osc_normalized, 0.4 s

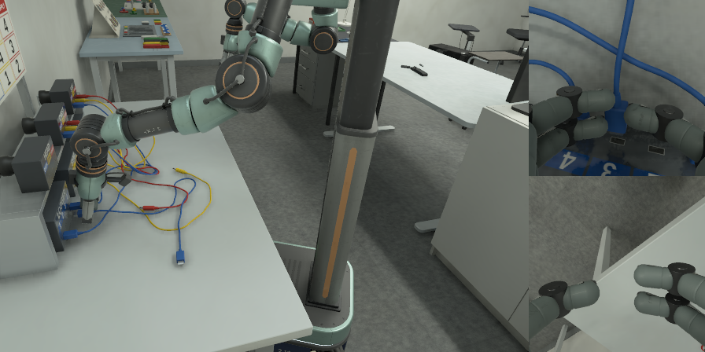R 350 -271 168, 8 1 -100, 14 99 2, 24, tips 0 -21 129, 12 20 130, -12 20 131. L 492 444 25, 33 -10 -94, -43 87 -24, 9, tips 0 14 130, 12 -10 131, -12 -14 131. Base. Camera -32 1042 580, 15 -83 -53, -98 -20 5

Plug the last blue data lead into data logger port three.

[0.000, 0.000, 0.000, 0.000, 0.000, 0.000, 0.62, 0.000, 0.000, 0.000, 0.000, 0.000, 0.000, 0.000, 0.000, 0.000, 0.027, 0.011, 0.000, -0.005, 0.001, -0.005, 1.00, 0.000, 0.000, 0.000, 0.000, 0.000, 0.000, 0.000, -0.006, 0.000, 0.000, 0.000, 0.000]
